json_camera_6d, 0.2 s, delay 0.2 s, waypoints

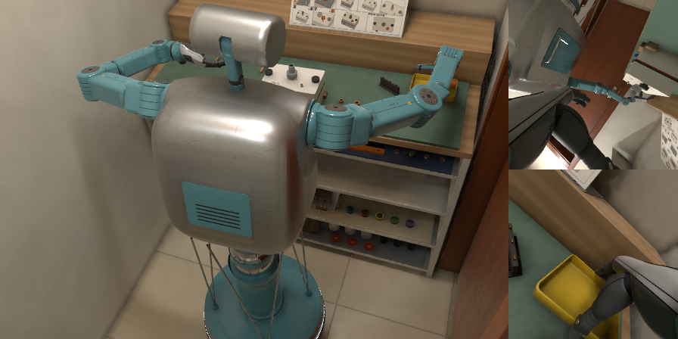R 631 -292 1707, 6 65 75, 36 -72 59, 96, tips 15 -12 123, 21 105 124, 4 101 126. L -105 -410 1634, 89 -46 0, -39 -74 55, 96, tips 15 22 118, 21 -116 118, 4 -117 120. Base. Camera 1984, -10 -66 -74
{"right": {"position": [0.631, -0.292, 1.707], "rotation": [-0.931, -0.233, 0.280, 0.359, -0.721, 0.593], "gripper": 0.096, "thumb": [0.015, -0.012, 0.123], "index": [0.021, 0.105, 0.124], "middle": [0.004, 0.101, 0.126]}, "left": {"position": [-0.105, -0.410, 1.634], "rotation": [0.250, 0.487, 0.837, -0.388, -0.741, 0.548], "gripper": 0.096, "thumb": [0.015, 0.022, 0.118], "index": [0.021, -0.116, 0.118], "middle": [0.004, -0.117, 0.120]}, "base": [0.000, 0.000, 0.000]}

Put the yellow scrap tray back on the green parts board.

{"right": {"position": [0.633, -0.292, 1.710], "rotation": [-0.931, -0.236, 0.279, 0.360, -0.724, 0.589], "gripper": 0.085, "thumb": [0.014, 0.023, 0.128], "index": [0.021, 0.090, 0.128], "middle": [0.004, 0.088, 0.125]}, "left": {"position": [-0.104, -0.410, 1.633], "rotation": [0.252, 0.500, 0.829, -0.386, -0.734, 0.560], "gripper": 0.096, "thumb": [0.015, 0.022, 0.118], "index": [0.021, -0.117, 0.118], "middle": [0.004, -0.117, 0.119]}, "base": [0.000, 0.000, 0.000]}
